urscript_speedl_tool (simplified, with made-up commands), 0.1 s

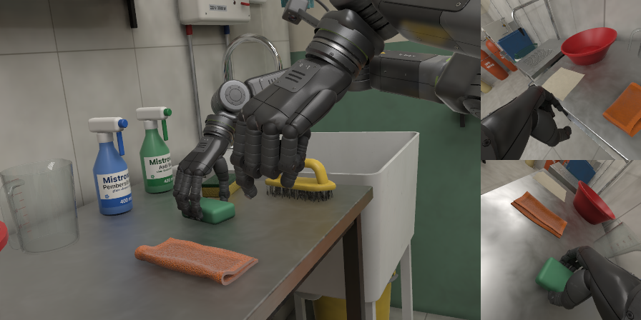R -86 279 899, 0 100 0, -66 0 -75, 54, tips 16 13 124, 21 82 125, 4 82 125, -13 81 122, -28 80 109. L 19 137 516, -14 97 22, 83 0 55, 21, tips 15 -22 124, 15 -72 125, 7 -44 75, -10 -41 66, -22 -39 59. Camera 301, -2 21 98, 100 10 0

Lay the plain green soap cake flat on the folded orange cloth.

right: speedl(in_tool([0.000, 0.000, 0.000, 0.00, 0.00, 0.00]), a=5)
right: rq_move(149)
right: set_thumb([0.000, 0.000, 0.000])
right: set_index([0.000, 0.000, 0.000])
right: set_middle([0.000, 0.000, 0.000])
right: set_ring([0.000, 0.000, 0.000])
right: set_little([0.000, 0.000, 0.000])
left: speedl(in_tool([0.000, 0.000, 0.000, 0.00, 0.00, 0.00]), a=5)
left: rq_move(199)
left: set_thumb([0.000, 0.000, 0.000])
left: set_index([0.000, 0.000, 0.000])
left: set_middle([0.000, 0.000, 0.000])
left: set_ring([0.000, 0.000, 0.000])
left: set_little([0.000, 0.000, 0.000])
